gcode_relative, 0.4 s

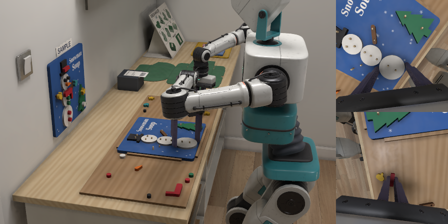R 334 -317 826, 0 0 -100, 95 -31 0, 14. L 346 29 836, 0 0 -100, -79 -61 0, 92. Base. Camera 132 1714 1701, 15 -90 -40, -98 -17 1

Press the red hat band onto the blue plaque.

T1 G91 G1 X15.9 Y24.8 Z40.0 A0.1 B-0.1 C1.4 S11.9
T2 G91 G1 X-5.6 Y27.1 Z34.6 A0.0 B-0.1 C3.3 S51.6
